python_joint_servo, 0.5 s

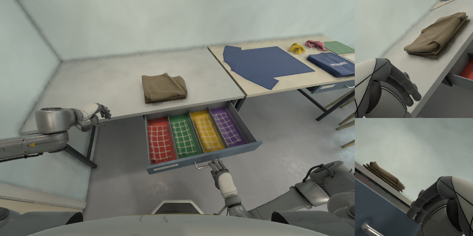R joints 27 49 -119 107 -75 -96 130, 340 -175 764, 73 16 -67, 65 15 74, 30, tips 15 28 134, 25 73 135, 7 74 135, -11 74 131. L joints 25 89 -61 130 9 -37 80, 527 358 919, 17 -3 -99, -96 21 -17, 26, tips 15 -29 134, 25 -72 136, 7 -72 135, -11 -73 132. Torso joints 752. Base. Head 0 52. Camera 129 1 1444, 62 0 -78, 0 -100 0
right.servo_j([0.479, 0.857, -2.072, 1.868, -1.315, -1.672, 2.263])
right.gripper.move(0.030)
right.move_thumb(0.015, 0.028, 0.134)
right.move_index(0.025, 0.073, 0.135)
right.move_middle(0.007, 0.074, 0.135)
right.move_ring(-0.011, 0.074, 0.131)
left.servo_j([0.428, 1.547, -1.065, 2.266, 0.157, -0.640, 1.394])
left.gripper.move(0.026)
left.move_thumb(0.015, -0.029, 0.134)
left.move_index(0.025, -0.072, 0.136)
left.move_middle(0.007, -0.072, 0.135)
left.move_ring(-0.011, -0.073, 0.132)
torso.move(0.752)
base.move(0.000, 0.000, 0.000)
head.move(-0.002, 0.900)

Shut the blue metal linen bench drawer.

right.servo_j([0.486, 0.866, -2.074, 1.892, -1.315, -1.674, 2.249])
right.move_thumb(0.014, 0.028, 0.134)
right.move_index(0.024, 0.074, 0.136)
right.move_middle(0.006, 0.073, 0.135)
right.move_ring(-0.011, 0.075, 0.131)
left.servo_j([0.441, 1.562, -1.065, 2.278, 0.178, -0.641, 1.390])
left.move_thumb(0.015, -0.030, 0.134)
left.move_index(0.025, -0.072, 0.135)
left.move_middle(0.007, -0.071, 0.135)
torso.move(0.734)
